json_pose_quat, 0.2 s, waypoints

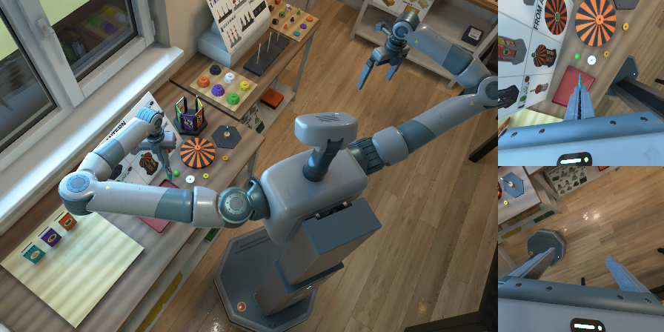R 360 -483 475, 0 0 -100, 0 -100 0, 128. L 452 351 219, -13 -7 -99, -39 -91 12, 3. Base. Camera -291 456 1490, 42 -28 -87, -41 -91 9
{"right": {"position": [0.360, -0.483, 0.475], "rotation": [0.001, -1.000, 0.000, 0.001], "gripper": 0.128}, "left": {"position": [0.452, 0.351, 0.219], "rotation": [0.049, 0.977, -0.201, -0.054], "gripper": 0.003}, "base": [0.000, 0.000, 0.000]}

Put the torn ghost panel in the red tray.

{"left": {"position": [0.402, 0.381, 0.196], "rotation": [0.062, 0.949, -0.303, -0.059], "gripper": 0.000}}
